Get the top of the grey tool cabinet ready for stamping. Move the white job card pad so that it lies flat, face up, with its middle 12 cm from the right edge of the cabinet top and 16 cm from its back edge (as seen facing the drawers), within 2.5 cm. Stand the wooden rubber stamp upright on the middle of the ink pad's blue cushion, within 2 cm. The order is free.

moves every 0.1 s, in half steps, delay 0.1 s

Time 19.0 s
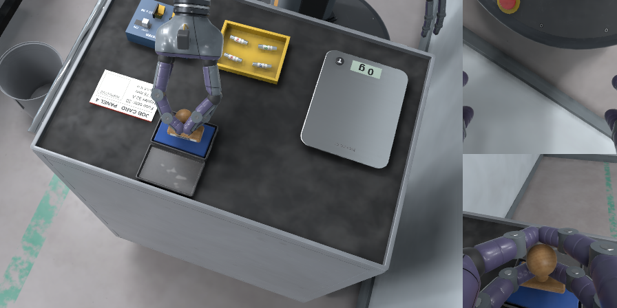C569 R486692338493555417400500508000t522492675i522506675m478516675r478487675e466594477 L676846513504600492477509597151t522587676i522413676m478413676r478587676e644694575

hold
hold
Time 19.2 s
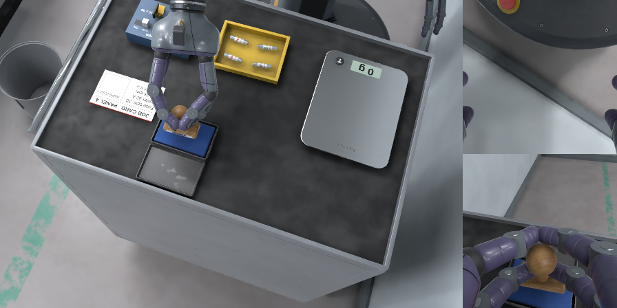C569 R485692340492555417400500509000t522492675i522506675m478516675r478487675e466594478 L676846513504600492477509597151t522587676i522413676m478413676r478587676e644694575

hold
hold
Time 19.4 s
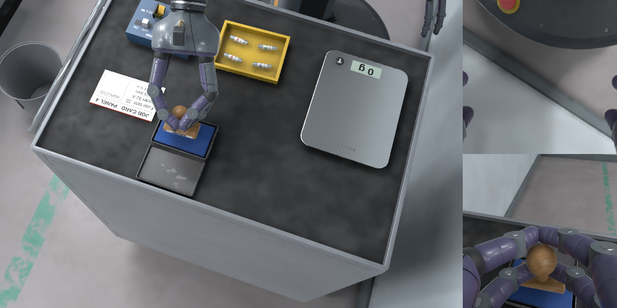C569 R485692339492555417400500509000t522492675i522506675m478516675r478487675e466594478 L676846513504600492477509597151t522587676i522413676m478413676r478587676e644694575

R504506500
R506514499
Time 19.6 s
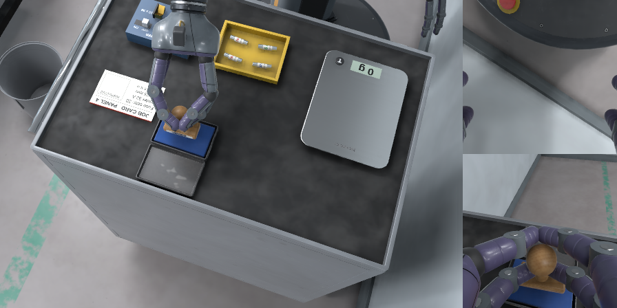C569 R485692339492555417400500509000t522492675i522506675m478516675r478487675e466594478 L676846513504600492477509597151t522587676i522413676m478413676r478587676e644694575

R506518499
R503518498
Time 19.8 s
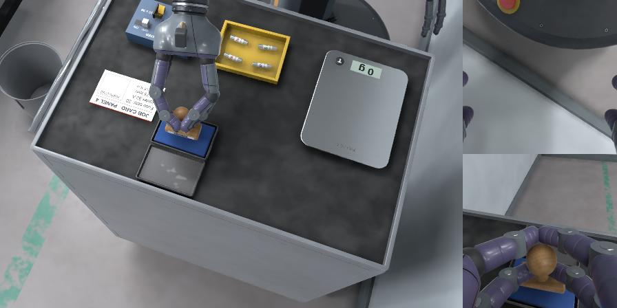C569 R486694339492555417400500509000t522492675i522506675m478516675r478487675e465596477 L676846513504600492477509597151t522587676i522413676m478413676r478587676e644694575

R502514499
R501508502
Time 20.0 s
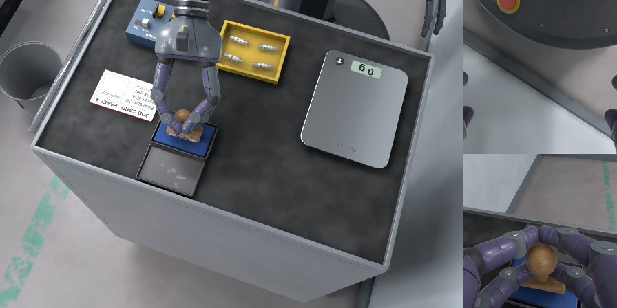C569 R486696339492555417400500509000t522492675i522506675m478516675r478487675e464598477 L676846513504600492477509597151t522587676i522413676m478413676r478587676e644694575

R501504502
hold
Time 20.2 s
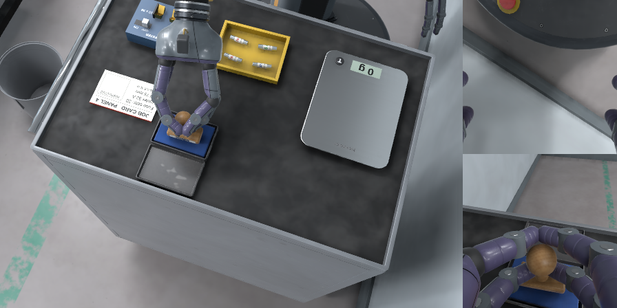C569 R486697339492555417400500509000t522492675i522506675m478516675r478487675e464599477 L676846513504600492477509597151t522587676i522413676m478413676r478587676e644694575

R500500500
hold
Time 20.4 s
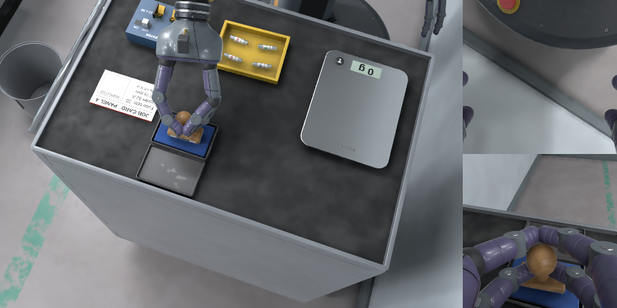C569 R486697339492555417400500509000t522492675i522506675m478516675r478487675e464599476 L676846513504600492477509597151t522587676i522413676m478413676r478587676e644694575

Rt500509495i500485492m500484493
R500498500t500496499i500500497m500496497r500503497
R501496502t500477502i500527502m500520501r500478501
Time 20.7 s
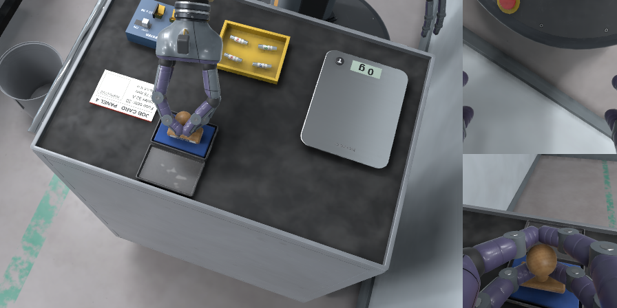C569 R486697339492555417400500509000t522492675i522506675m478516675r478487675e464599476 L676846513504600492477509597151t522587676i522413676m478413676r478587676e644694575

R499494503t500461502i500541503m500534501r500467502
R499492503i500542503m500538501r500459501
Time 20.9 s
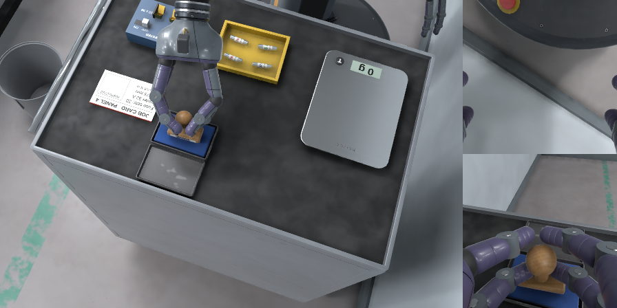C569 R486697339492555417400500509018t522479676i522517675m478523675r478479675e464599477 L676846513504600492477509597151t522587676i522413676m478413676r478587676e644694575

R502484508t500474500i500529500m500525500r500473500
R503470517t500487499
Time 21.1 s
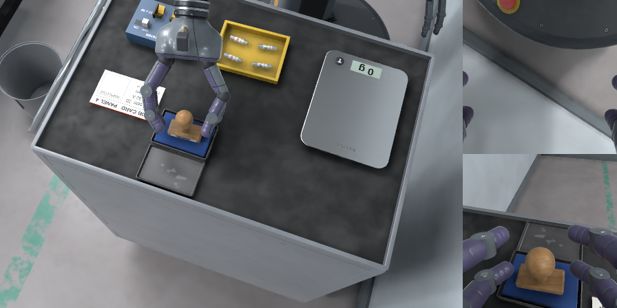C569 R486696340492555417400500509070t522455677i522544677m478549676r478453677e464598477 L676846513504600492477509597151t522587676i522413676m478413676r478587676e644694575

R503446521t500493499i500507499m500503500r500496499
R502428520
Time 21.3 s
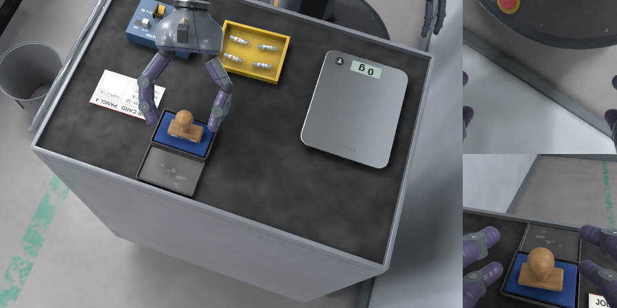C569 R487692342492555417400500509087t522446676i522553677m478555676r478446676e466595479 L676846513504600492477509597151t522587676i522413676m478413676r478587676e644694575

R501416509
R500414496e558402500
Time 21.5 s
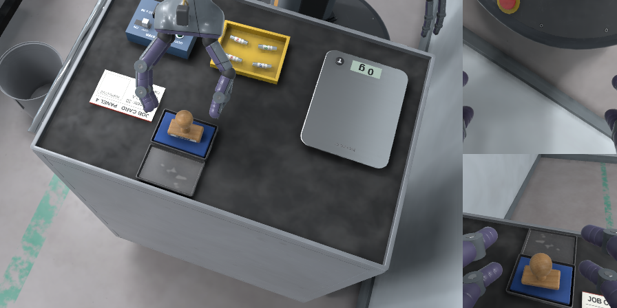C569 R487683344492555417400500510090t522445676i522554676m478555676r478446676e469588483 L676846513504600492477509597151t522587676i522413676m478413676r478587676e644694575

R501428486e557412487
R500444481e537448492
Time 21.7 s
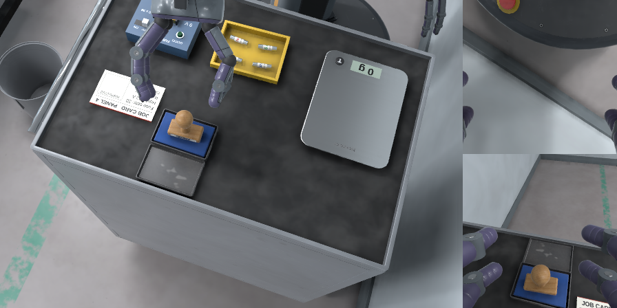C569 R487674343492555417400499510090t522445676i522555676m478555676r478446676e476577483 L676846513504600492477509597151t522587676i522413676m478413676r478587676e644694575

R499454482500500500500e511488507
R496462486e495510515
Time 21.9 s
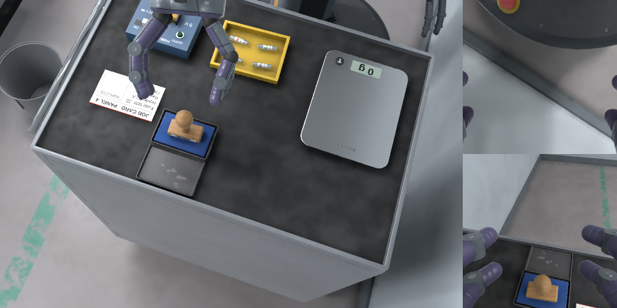C569 R487668341492555417400499510090t522445676i522555676m478555676r478446676e480571482 L676846513504600492477509597151t522587676i522413676m478413676r478587676e644694575

R495476491e494512513
R498492497e497506507
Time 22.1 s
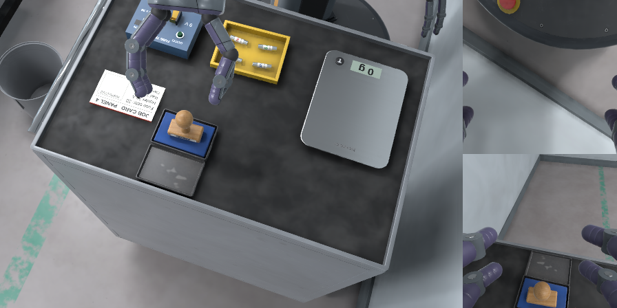C569 R486664340491555417400499510090t522445676i522555676m478555676r478446676e480572484 L676846513504600492477509597151t522587676i522413676m478413676r478587676e644694575

hold
hold
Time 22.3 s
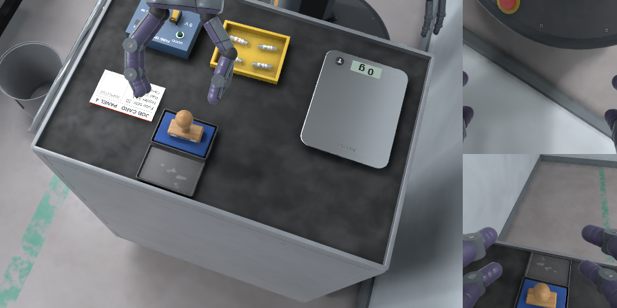C569 R486664339492555417400500510090t522445676i522555676m478555676r478446676e480572484 L676846513504600492477509597151t522587676i522413676m478413676r478587676e644694575

hold
hold
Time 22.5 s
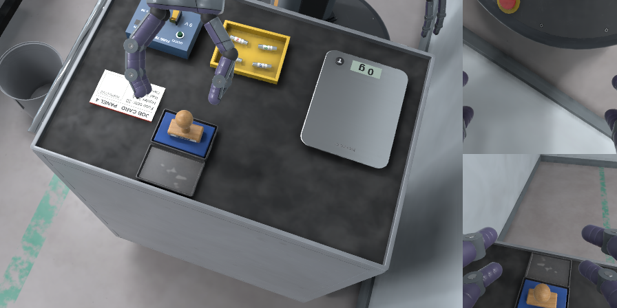C569 R487664339492555417400500510090t522445676i522555676m478555676r478446676e480572484 L676846513504600492477509597151t522587676i522413676m478413676r478587676e644694575

hold
hold
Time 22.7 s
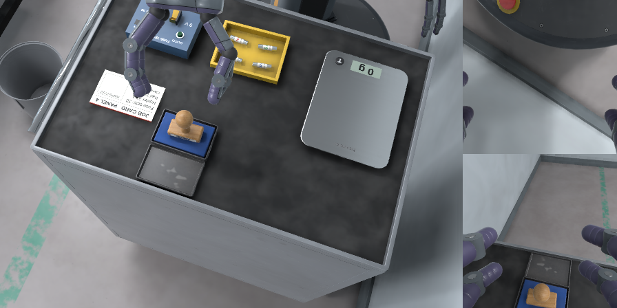C569 R486664339492555417400500510090t522445676i522555676m478555676r478446676e480572484 L676846513504600492477509597151t522587676i522413676m478413676r478587676e644694575

hold
hold
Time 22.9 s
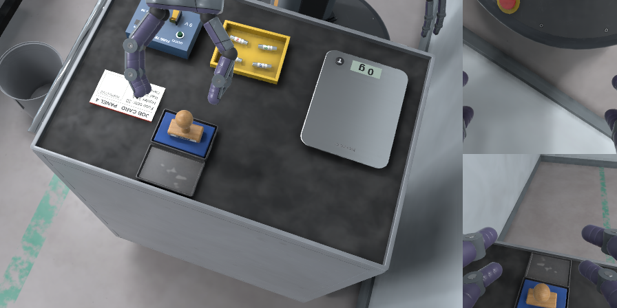C569 R486664339492555417400500510090t522445676i522555676m478555676r478446676e480572484 L676846513504600492477509597151t522587676i522413676m478413676r478587676e644694575

hold
hold
